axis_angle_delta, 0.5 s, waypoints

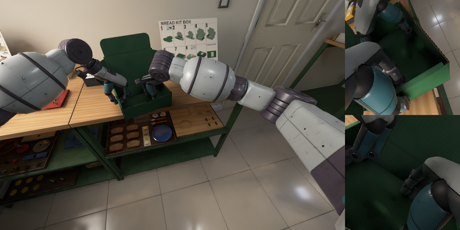R 792 -35 872, 1 0 -100, 97 26 1, 73, tips 21 11 153, 29 104 154, 6 104 154. L 772 124 899, -5 17 -98, -26 95 18, 7, tips 22 -44 151, 30 -71 152, 6 -72 152. Base. Camera 230 -18 1320, 67 -16 -73, -23 -97 0

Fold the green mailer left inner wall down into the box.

right position: 0.0 0.0 -0.1; rotation: 0.33 -0.94 0.07 0.5; gripper: 6.3; thumb: 0.1 0.8 0.0; index: 0.0 -0.6 0.0; middle: 0.0 -0.3 0.0
left position: 0.3 -0.2 -0.4; rotation: -0.89 0.43 -0.13 0.2; gripper: 0.0; thumb: 0.0 -1.0 -0.3; index: 0.0 0.3 -0.1; middle: 0.0 0.2 0.0
